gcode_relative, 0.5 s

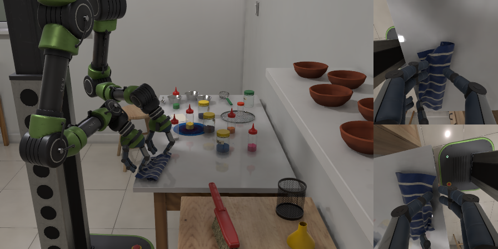R 220 -54 33, 9 1 -100, -99 4 -9, 10, tips 0 -14 146, 12 13 147, -12 13 147. L 292 63 49, -4 0 -100, 99 -15 -4, 28, tips 0 23 145, 12 -22 146, -12 -22 146. Base. Camera 507 -1347 728, -7 93 -37, 100 7 -1

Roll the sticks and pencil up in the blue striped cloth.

T1 G91 G1 X-4.3 Y-0.2 Z1.1 A-0.5 B4.1 C0.0 S12.4
T1 M100 (thumb) 0.0 -1.0 0.0
T1 M100 (index) 0.0 1.2 0.0
T1 M100 (middle) 0.0 1.1 0.0
T2 G91 G1 X-1.6 Y-2.4 Z1.1 A0.0 B-0.6 C-0.4 S22.0
T2 M100 (thumb) 0.0 -1.0 0.3
T2 M100 (index) 0.0 2.5 -0.3
T2 M100 (middle) 0.0 1.5 -0.5
